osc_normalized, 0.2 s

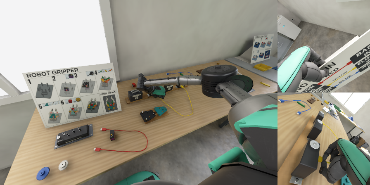R 502 -366 27, 3 -24 -97, -15 -96 23, 0, tips 16 39 107, 19 51 108, 7 45 63, -10 43 56, -22 42 51. L 103 623 380, -7 -14 -99, -45 -88 15, 0, tips 14 -38 124, 19 -51 125, 4 -52 124, -13 -51 121, -27 -54 109. Base. Camera 110 -32 534, 66 -29 -69, -38 -93 3

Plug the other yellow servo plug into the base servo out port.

[0.014, 0.004, 0.002, 0.000, 0.000, 0.000, 1.00, 0.010, 0.045, -0.035, 0.010, -0.038, -0.035, 0.000, 0.000, 0.000, 0.000, 0.000, 0.000, 0.000, 0.000, 0.000, 0.000, 0.000, 0.000, 0.000, 0.000, 0.000, 1.00, 0.000, 0.000, 0.000, 0.000, 0.000, 0.000, 0.000, 0.000, 0.000, 0.000, 0.000, 0.000, 0.000, 0.000, 0.000, 0.000, 0.000, 0.000]
